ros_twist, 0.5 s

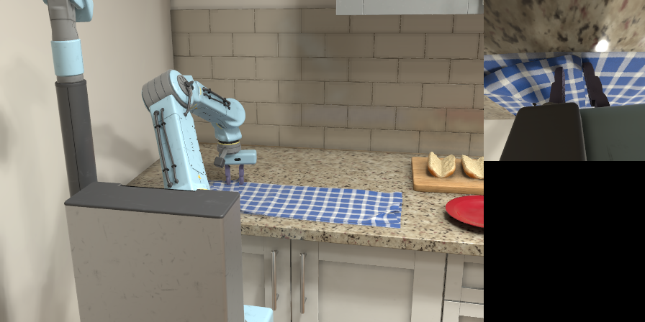R 612 116 929, 0 -1 -100, 21 -98 1, 26. Base. Camera -974 -385 1541, 91 27 -32, 27 -96 -3

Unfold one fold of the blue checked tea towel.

twist: {linear: {x: 0.000, y: 0.000, z: -0.001}, angular: {x: 0.00, y: 0.00, z: 0.00}}
gripper: {position: 0.015}
cmd_vel: {linear: {x: 0.000, y: 0.000}, angular: {z: 0.000}}
